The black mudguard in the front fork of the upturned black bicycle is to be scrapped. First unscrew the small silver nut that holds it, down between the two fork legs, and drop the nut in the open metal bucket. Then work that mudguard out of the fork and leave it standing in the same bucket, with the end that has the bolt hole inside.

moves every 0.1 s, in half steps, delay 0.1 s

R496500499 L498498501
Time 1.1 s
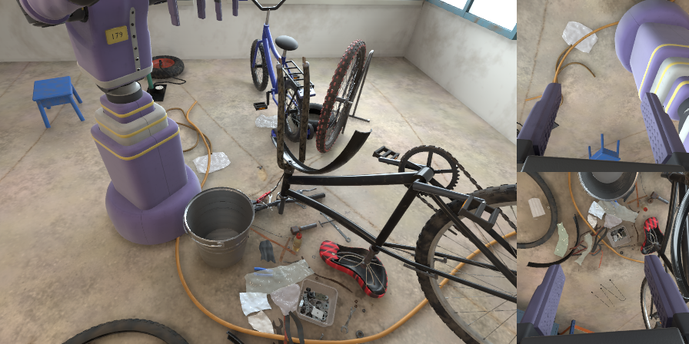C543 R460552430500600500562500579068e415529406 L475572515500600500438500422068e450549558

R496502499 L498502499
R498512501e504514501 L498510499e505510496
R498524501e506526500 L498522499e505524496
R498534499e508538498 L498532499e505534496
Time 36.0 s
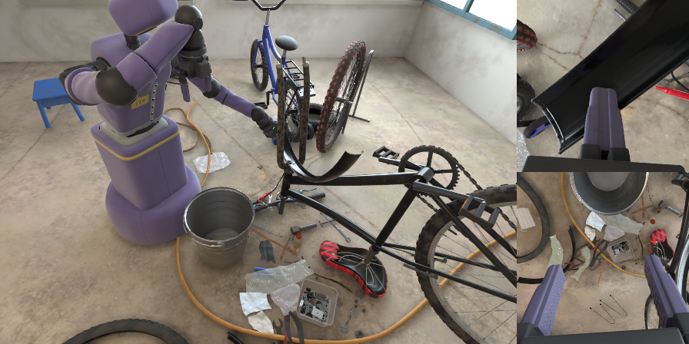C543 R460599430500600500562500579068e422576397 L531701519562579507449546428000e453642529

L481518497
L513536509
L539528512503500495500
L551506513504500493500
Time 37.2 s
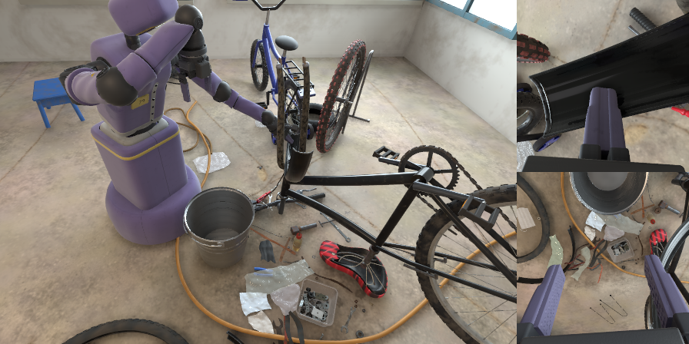C543 R460598430500600500562500579068e422576397 L542703520564576509451549428000e461641523

L439490496496502507500
L442494493497500505500
L445494488
L453498486
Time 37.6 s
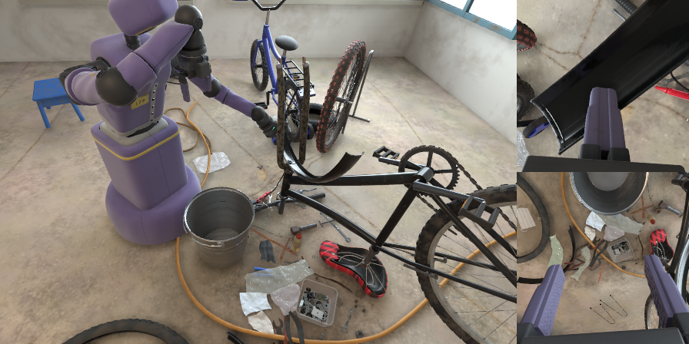C543 R460599430500600500562500579068e422576397 L531701519561579506449546427000e453642530

L482518497
L515536508
L537528513503500495500
L551508513504500493500
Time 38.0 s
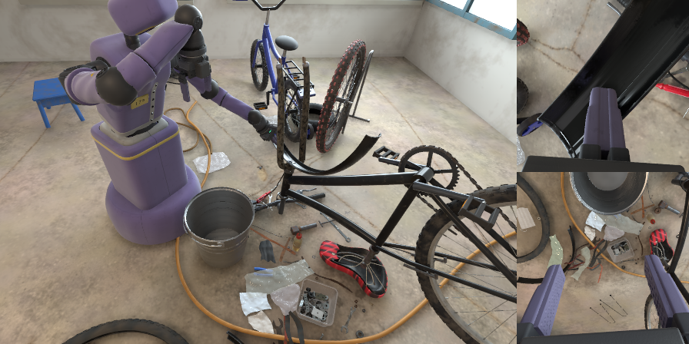C543 R460599430500600500562500579068e422576397 L531707519562578507449547428000e453644527

L554496508506498492500
L553494504506498490500
L551496496506498490500
L544492494504498493500
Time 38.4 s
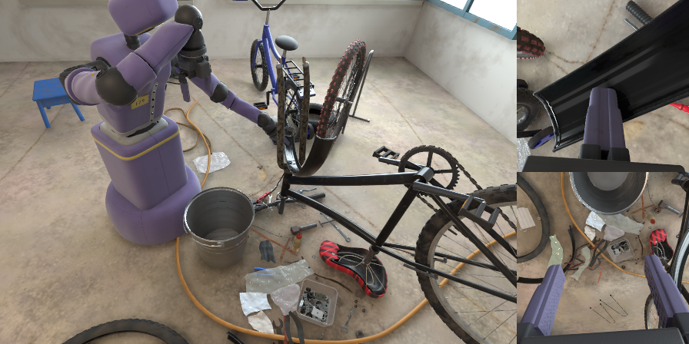C543 R460599430500600500562500579068e422576397 L544707521567574511453553429000e464642517

L515478496500500500500
L482468501496502507500
L455472502492502510500
L440482500492502510500
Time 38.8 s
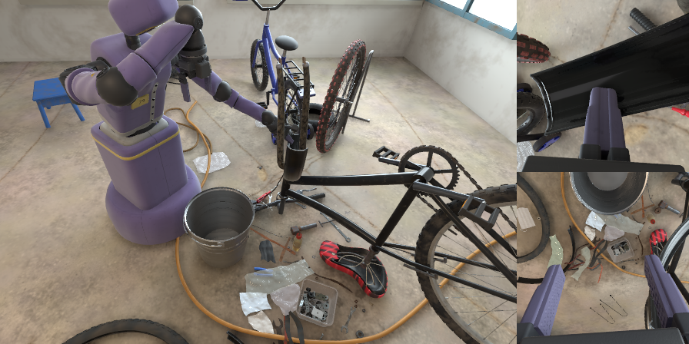C543 R460598430500600500562500579068e422576397 L542703520564576509451549428000e462641523

L439490496496502507500
L442494493
L445494488499500502500
L453498486
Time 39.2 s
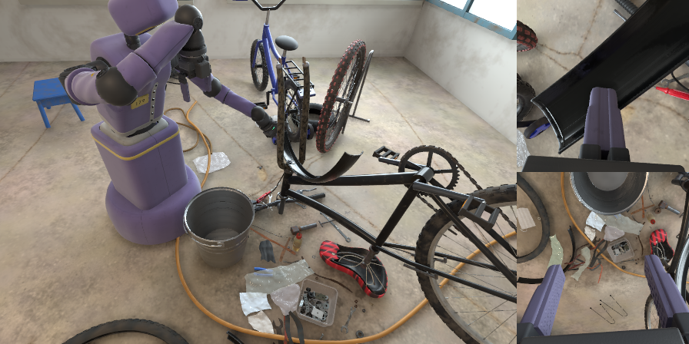C543 R460599430500600500562500579068e422576397 L531701519562578506449546428000e453642530

L482518497
L513536509
L537526513503500497500
L551506513504498493500
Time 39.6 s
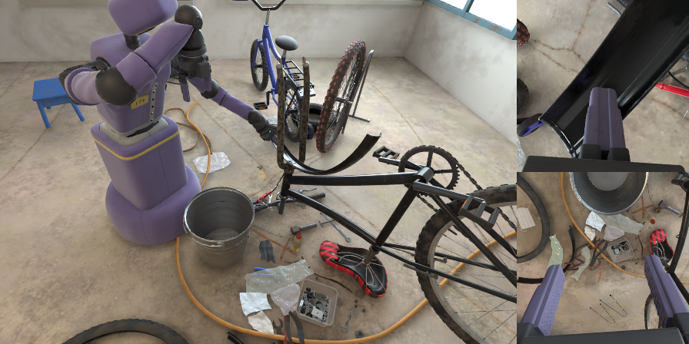C543 R460599430500600500562500579068e422576397 L530707519561579506449546427000e451643529

L554498508506498490500
L552496502506498490500
L551496496506498490500
L544492494504498493500
